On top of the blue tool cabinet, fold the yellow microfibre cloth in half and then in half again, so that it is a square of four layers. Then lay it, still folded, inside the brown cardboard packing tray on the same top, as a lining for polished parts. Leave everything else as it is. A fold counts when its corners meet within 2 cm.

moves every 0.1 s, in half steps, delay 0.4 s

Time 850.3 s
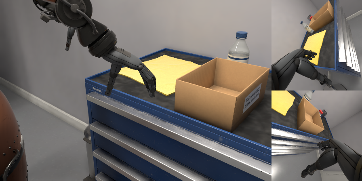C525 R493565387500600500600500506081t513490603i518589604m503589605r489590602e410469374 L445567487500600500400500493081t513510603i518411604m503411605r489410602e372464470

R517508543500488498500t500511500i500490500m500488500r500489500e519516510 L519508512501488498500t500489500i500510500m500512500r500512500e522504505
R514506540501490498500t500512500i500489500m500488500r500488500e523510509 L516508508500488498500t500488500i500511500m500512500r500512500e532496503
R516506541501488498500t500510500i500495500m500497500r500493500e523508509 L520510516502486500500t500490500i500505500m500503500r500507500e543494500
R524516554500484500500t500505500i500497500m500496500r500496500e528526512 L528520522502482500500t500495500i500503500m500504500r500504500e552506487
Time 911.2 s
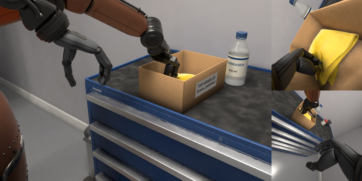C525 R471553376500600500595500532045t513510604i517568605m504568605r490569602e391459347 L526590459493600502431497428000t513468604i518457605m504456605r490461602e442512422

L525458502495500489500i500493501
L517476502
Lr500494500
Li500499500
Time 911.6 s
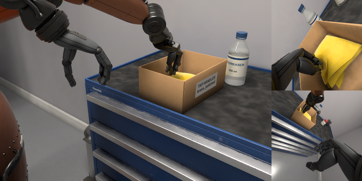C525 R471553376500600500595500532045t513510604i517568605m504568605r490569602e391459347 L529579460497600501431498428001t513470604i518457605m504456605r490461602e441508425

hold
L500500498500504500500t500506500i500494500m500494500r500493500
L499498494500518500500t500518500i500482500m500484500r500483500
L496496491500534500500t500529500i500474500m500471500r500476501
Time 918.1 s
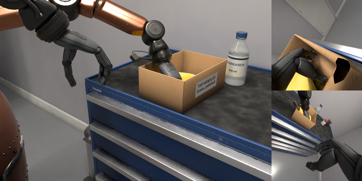C525 R471553376500600500595500532045t513510604i517568605m504568605r490569602e391459347 L522597442500600499447501585081t512511603i518412605m503410605r489410602e440524470

L489502513
L489500513
L491502513
L494502508
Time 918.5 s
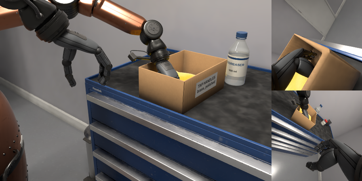C525 R471553376500600500595500532045t513510604i517568605m504568605r490569602e391459347 L520597443500600499447501585081t512510603i518412605m503410605r489410602e439523472

hold
hold
L498486500
L498468499t501500500
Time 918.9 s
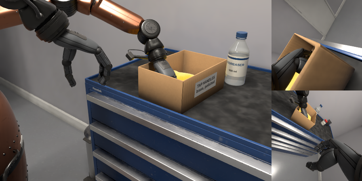C525 R471553376500600500595500532045t513510604i517568605m504568605r490569602e391459347 L519597446500600499447501585081t512511603i518412605m503410605r489410602e438521474

L503454495500498500500
L508450492
L522450488502494501500
L532458486505492503500t499500500
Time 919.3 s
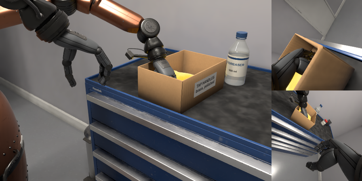C525 R471553376500600500595500532045t513510604i517568605m504568605r490569602e391459347 L518594446500600499447501585081t513511603i518412605m503410605r489410602e437519474

L533466484505492503500
L530474487502492501500
L517484494
hold
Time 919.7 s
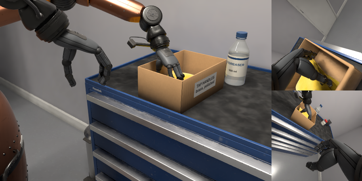C525 R471553376500600500595500532045t513510604i517568605m504568605r490569602e391459347 L523583443499600502443498582081t513511603i518412605m503410605r489410602e439516469

L500498500502500500500
hold
hold
L502506516494492501500
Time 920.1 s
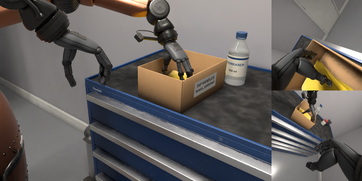C525 R471553376500600500595500532045t513510604i517568605m504568605r490569602e391459347 L526580442498600502441497581081t512510603i518412605m503410605r489410602e441517465

L504514534491484504500
L506520542489480505500
L505524536488480503500
L502532526492486502500
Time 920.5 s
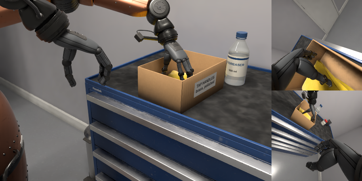C525 R471553375500600500595500532045t513510604i517568605m504568605r490569602e391459347 L527581443498600502439497579081t512510603i518412605m503410605r489410602e441518465

L501538514496492501500
L501536504498498500500
L498526499
L490514492500500500500
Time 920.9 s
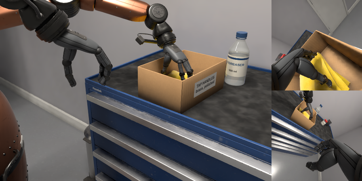C525 R471553376500600500595500532045t513510604i517568605m504568605r490569602e391459347 L528586450495600494429501571081t512510603i518412605m503410605r489410602e440523469

L479504482
L474498478m501500500
L473498474
L473500474
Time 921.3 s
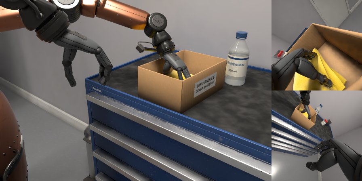C525 R471553376500600500595500532045t513510604i517568605m504568605r490569602e391459347 L527592450495600492429502570081t512510603i518412605m503410605r489410602e441525470

L475500475
L478498479
L481498482
L484498485
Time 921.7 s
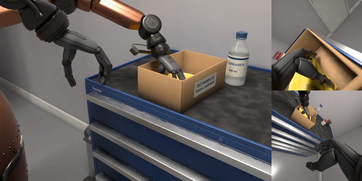C525 R471553376500600500595500532045t513510604i517568605m504568605r490569602e391459347 L521592445495600493429502570081t512510603i518412605m504410605r489410602e438518473

L487500489
hold
hold
hold
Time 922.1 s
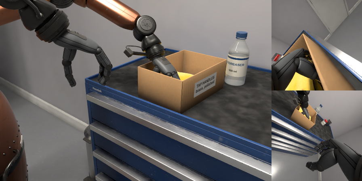C525 R471553376500600500595500532045t513510604i517568605m504568605r490569602e391459347 L517592441495600493429502570081t512510603i518412605m504410605r489410602e436514473

L502480500
L505458503
L512444507502500500500
L522442513503500497500
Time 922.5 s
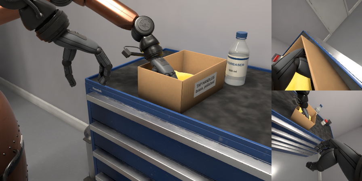C525 R471553376500600500595500532045t513510604i517568605m504568605r490569602e391459347 L517592440495600493429502570081t512510603i518412605m504410605r489410602e436513474

L538450520505500497500
L551460524507500496500
L553470524509500494500
L546476520507500494500
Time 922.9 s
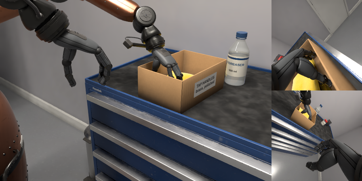C525 R471553376500600500595500532045t513510604i517568605m504568605r490569602e391459347 L519582442496600494429502570081t512510603i518412605m504410605r489410602e435509472

L526486512
L509494504502500500500
L500498502
hold
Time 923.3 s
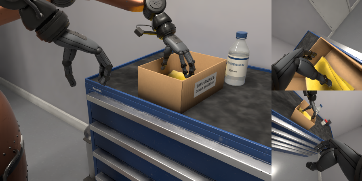C525 R471553376500600500595500532045t513510604i517568605m504568605r490569602e391459347 L530575447499600499429500570081t512510603i518412605m504410605r489410602e440515466

L498504500
L494524508497500503500
L487546515491500504500
L486558520489500507500
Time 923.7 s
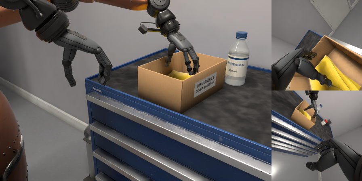C525 R471553376500600500595500532045t513510604i517568605m504568605r490569602e391459347 L531574448500600500429500570081t512510603i518412605m504410605r489410602e441516465

L490558517491500506500
L494552508
L497544503498500500500
L498532500
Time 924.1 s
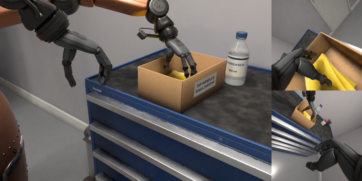C525 R471553376500600500595500532045t513510604i517568605m504568605r490569602e391459347 L529582450497600495429501570081t512510603i518412605m504410605r489410602e441521468

L498524500
L490512492
L479506482
L473500474t501500500
